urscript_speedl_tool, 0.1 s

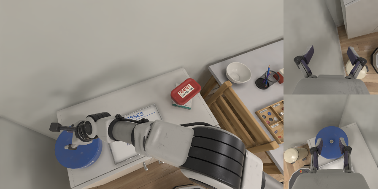R -267 636 124, -67 74 -4, -6 0 100, 49. L -274 689 -394, -42 67 61, 90 39 19, 96. Camera 865, 1 90 44, 100 -1 0

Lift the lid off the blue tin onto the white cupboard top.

speedl(in_tool([-0.059, -0.004, 0.073, 0.00, 0.00, 0.00]), a=5) # right
rq_move(124) # right
speedl(in_tool([-0.058, 0.035, 0.059, 0.00, 0.00, 0.00]), a=5) # left
rq_move(0) # left
